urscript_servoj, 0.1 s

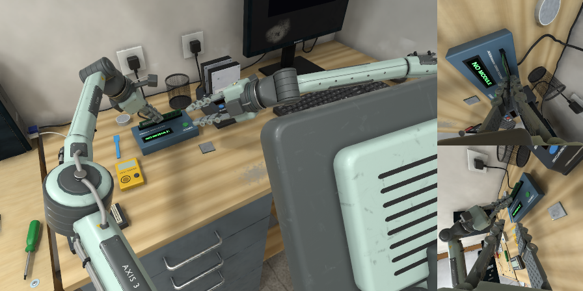R joints 117 43 -109 111 -115 31 -30, 650 -5 143, 67 56 -48, -46 -19 -86, 26. L joints 104 14 -110 36 -45 68 -79, 799 66 70, 25 -49 -84, 96 -1 28, 2. Torso joints 204. Camera 97 219 579, 66 -33 -68, -48 -88 -4
servoj([2.0394, 0.7471, -1.9096, 1.9429, -2.0099, 0.5457, -0.5279]) # right
rq_move(198) # right
servoj([1.8122, 0.2466, -1.9177, 0.6275, -0.7888, 1.1892, -1.3818]) # left
rq_move(250) # left
set_torso([0.204])

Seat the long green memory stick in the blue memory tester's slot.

servoj([2.0388, 0.7456, -1.9108, 1.9388, -2.0052, 0.5436, -0.5322]) # right
servoj([1.7850, 0.2015, -1.9137, 0.5327, -0.7777, 1.2449, -1.4059]) # left
rq_move(255) # left
